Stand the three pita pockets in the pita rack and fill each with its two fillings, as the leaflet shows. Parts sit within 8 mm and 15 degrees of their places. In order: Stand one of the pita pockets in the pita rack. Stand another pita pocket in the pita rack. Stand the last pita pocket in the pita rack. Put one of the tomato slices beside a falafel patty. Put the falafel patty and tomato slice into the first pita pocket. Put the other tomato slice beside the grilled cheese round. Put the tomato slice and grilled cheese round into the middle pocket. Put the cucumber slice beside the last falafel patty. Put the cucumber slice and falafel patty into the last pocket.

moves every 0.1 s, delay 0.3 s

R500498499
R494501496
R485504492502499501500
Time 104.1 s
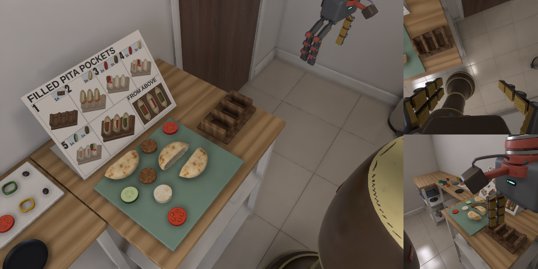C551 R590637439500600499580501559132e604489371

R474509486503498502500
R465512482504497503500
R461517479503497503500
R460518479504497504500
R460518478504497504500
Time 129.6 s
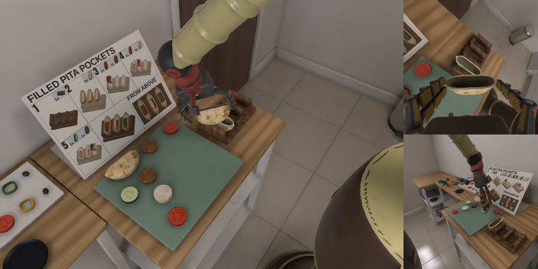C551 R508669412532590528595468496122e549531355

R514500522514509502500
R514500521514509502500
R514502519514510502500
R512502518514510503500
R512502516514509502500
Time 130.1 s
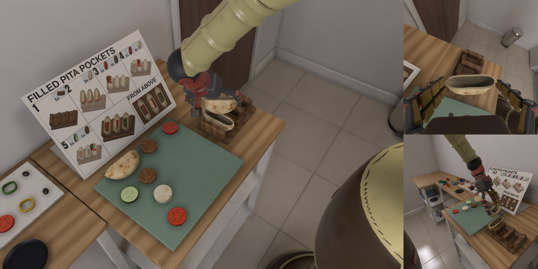C551 R514670423535583544593476471122e550534356

R511502515514509502500
R510503511514510502500
R508504509514509502500
R507510506510507501500
R505515505507504501500
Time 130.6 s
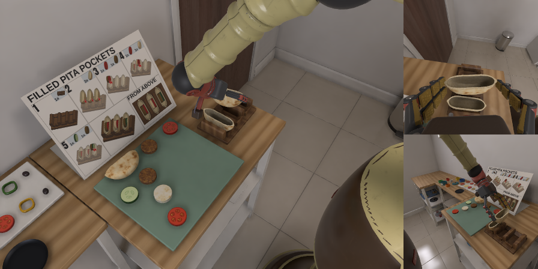C551 R520672432540572556586490450122e550541357

R504516503504502501500
R504513501503501501500
R503505500
hold
R501498500
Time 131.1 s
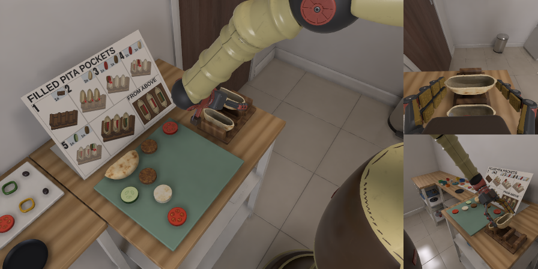C551 R522679435545565562581500441122e547551358

hold
hold
R501502501
R502507502
R502512502
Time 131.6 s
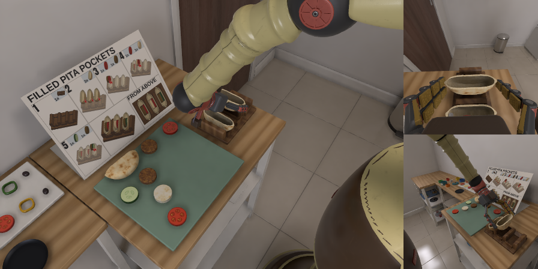C551 R522680435545564562581501441122e546553358

R502514501
R502515500
R502513500
R502511499
R501509499
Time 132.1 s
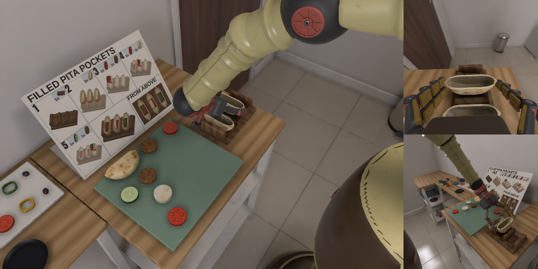C551 R522686436545564562581501441122e545557359

R501507499
R501504500
hold
hold
hold
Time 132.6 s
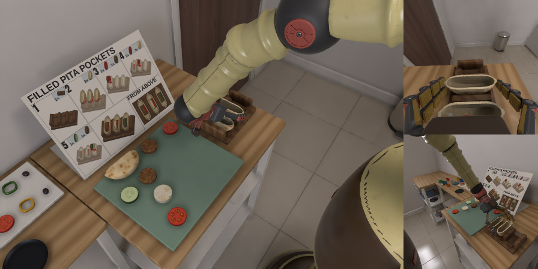C551 R522692436545564562581501441122e544562360

R501498499500500500514
hold
hold
hold
hold
hold
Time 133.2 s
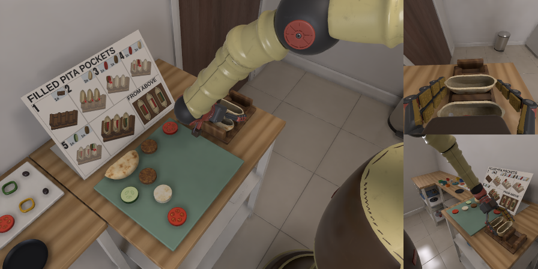C551 R522692436545564562581501441122e544563360

hold
hold
R501492499
R501484498
R499475495
R497471493
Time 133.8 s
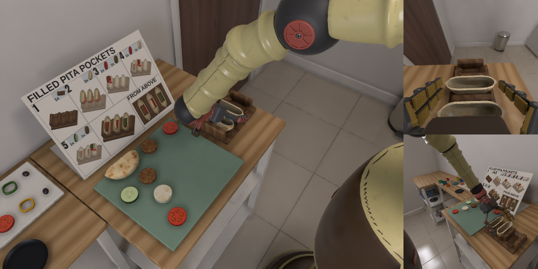C551 R522692436545564562581501441132e544563360

R495473493498499500500
R494480493495496499500
R492485492492493499500
R489487491490490499500
R487487489489489499500
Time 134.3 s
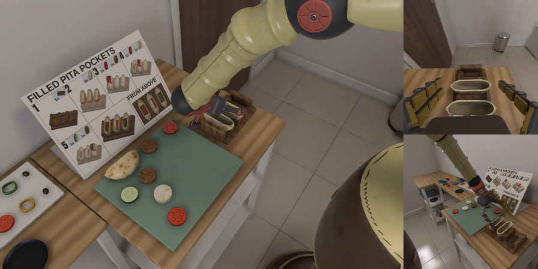C551 R520681433543566562582500443132e546553357

R486489488489488498500
R483490487489488499500
R481491485488488499500
R480492484488489499500
R479492484488489499500
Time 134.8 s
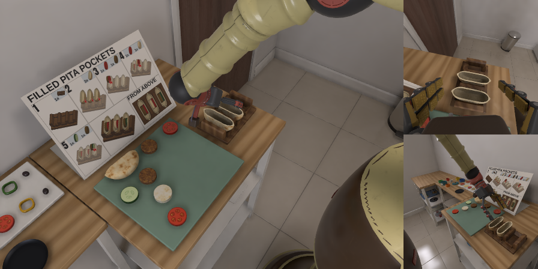C551 R513675428533575557592488461132e548543355

R479493483488489499500
R479493481488489499500
R478493481488488499500
R477494480488488499500
R476496480488488499500
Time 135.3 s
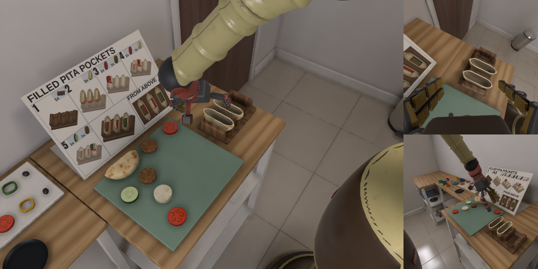C551 R502672419525585546597480485132e547536353

R475498479488489499500
R475497481488489499500
R476498481488489499500
R476498482488488499500
R476499482488488499500
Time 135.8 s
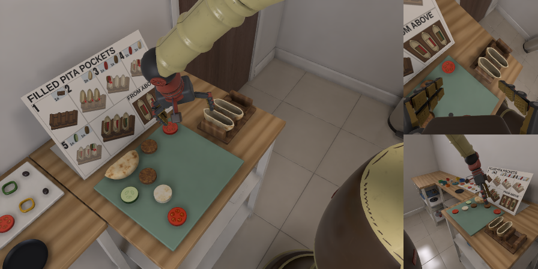C551 R490670410519592533597477509132e544533352

R474498482488489500500
R474498482488489499500
R472499483488488499500
R471500484488488499500
R470500484488489499500
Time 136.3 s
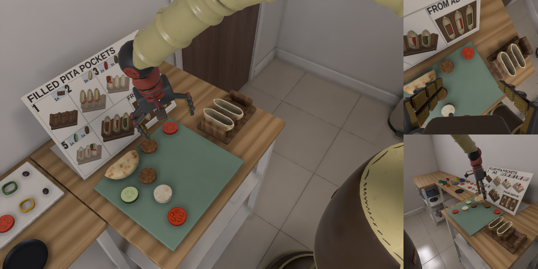C551 R474670399516598515591480537132e538535353

R469501484488489499500
R468501484488488500500
R466501484488488500500
R465500485488489499500
R465500486489489499500
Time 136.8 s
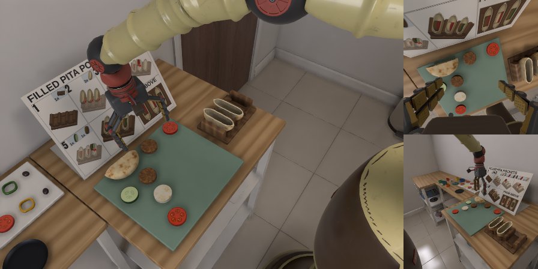C551 R457671391517598498580487559132e529545354

R472500488491491499500
R482499491493494500500
R493498495
hold
hold
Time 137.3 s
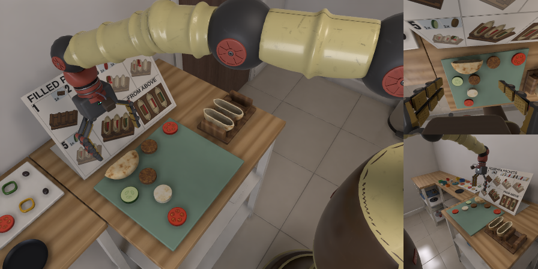C551 R439672384521596483566498575132e518566356

R503498499500500500500
hold
hold
R502499500e500525500
R503503500
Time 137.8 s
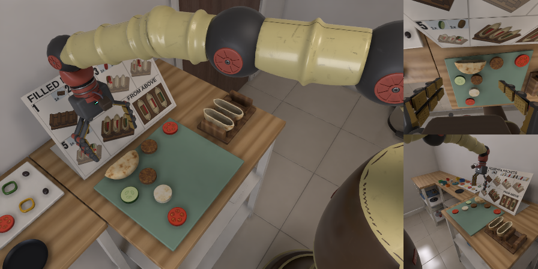C551 R438671383521596482565500576132e516571357

R504512499
R502516499e496532501
R503524499e497540501
R504526499e497540501
R502518500e497533501
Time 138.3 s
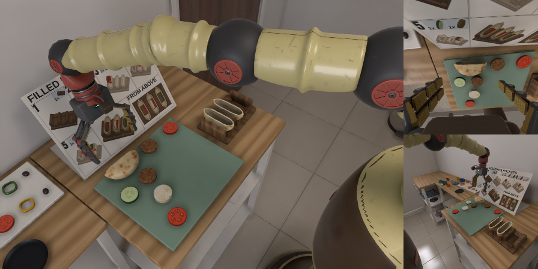C551 R438675384521596482565500576132e517576356

R502511499e498528501
R503506499e499524500
hold
hold
hold
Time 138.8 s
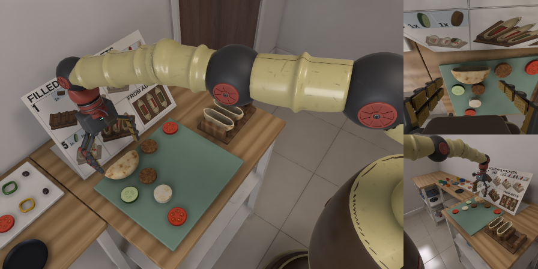C551 R438686384521596482565500576132e517587356

hold
R502506500
R501514501
R502522502
R501523502
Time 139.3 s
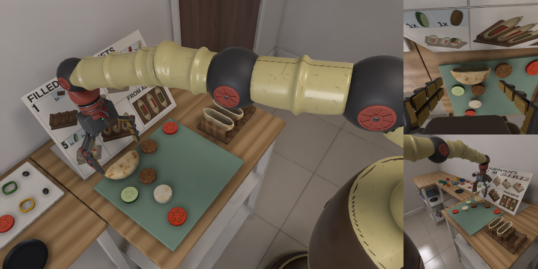C551 R438687384521596482565500576132e517589356

R501521501
R502517500
R503510499
R504505499
hold
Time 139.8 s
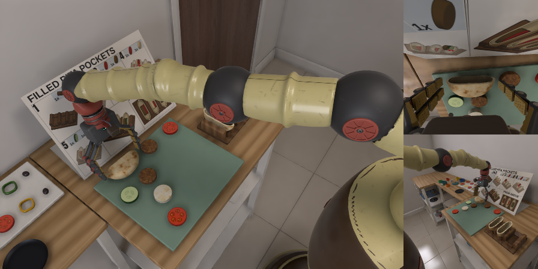C551 R437698385522596481565500576132e516600357

hold
hold
hold
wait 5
R504497498500500500485
hold
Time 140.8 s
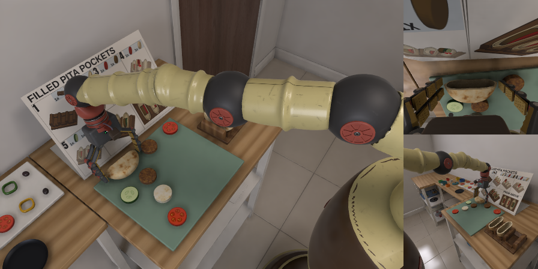C551 R437701385521596482565500576132e515603357

hold
R504498499
hold
hold
hold
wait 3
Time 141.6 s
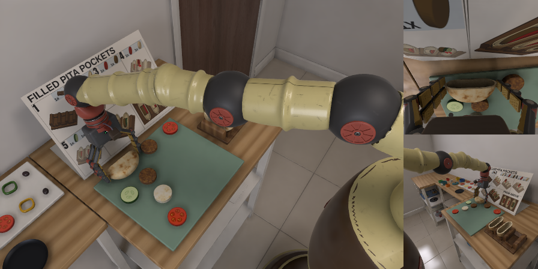C551 R437701385521596482565500576123e515603357

R505494498
R506488498
R506480498500500501500
R506475498
R507474497
R506476497
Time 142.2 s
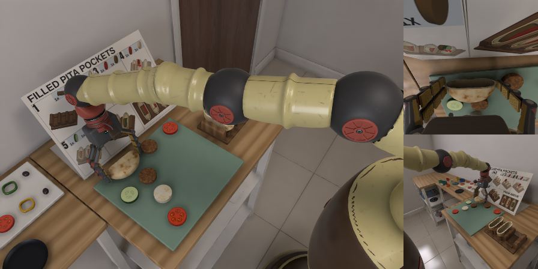C551 R438700384522596482565500576122e516600357

R505481497
R504486498
hold
R503496499
hold
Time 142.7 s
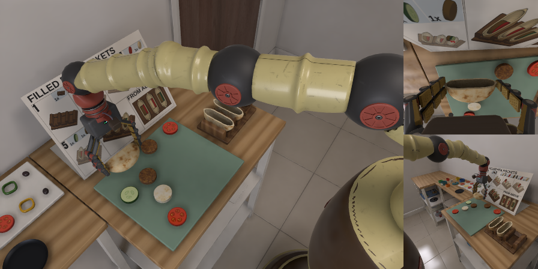C551 R439689384521596482565500576122e517587357

hold
R511493503500498503500
R521489506499495506500
R530482510499493510500
R535481512499492511500e524447508
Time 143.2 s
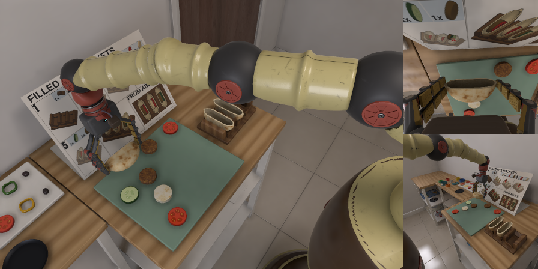C551 R440687383521596482565500576122e518586356

R537480514498492512500
R538481515498491513500
R541485514498490512500
R540481513499490513500
R537481513498490513500
